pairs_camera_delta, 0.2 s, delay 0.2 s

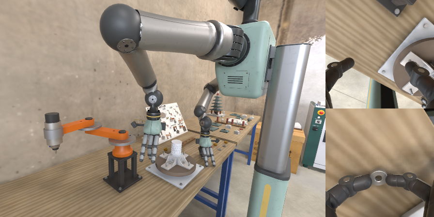R 261 320 986, -2 99 10, 19 11 -98, 17, tips 0 -19 129, 23 88 141, 0 15 129, -23 88 140. L -45 187 687, -4 98 19, 14 -18 97, 74, tips 0 47 145, 23 -101 131, 0 -45 146, -23 -101 131. Base. Camera 496, 4 -98 -19

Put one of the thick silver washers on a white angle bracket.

R: position x=-2 y=-29 z=-7 rotation rx=+0.0 ry=-0.9 rz=-0.3 grip=-16 thumb thumb_x=+0 thumb_y=+11 thumb_z=-6 index index_x=+0 index_y=+2 index_z=-1 middle middle_x=+0 middle_y=-17 middle_z=-10 ring ring_x=+0 ring_y=-7 ring_z=+4 | L: position x=+0 y=+0 z=+0 grip=+1 thumb thumb_x=+0 thumb_y=+0 thumb_z=+0 index index_x=+0 index_y=-3 index_z=-3 middle middle_x=+0 middle_y=+1 middle_z=+0 ring ring_x=+0 ring_y=-2 ring_z=-2 | base forward=+0 left=+0 turn_left=+0.0
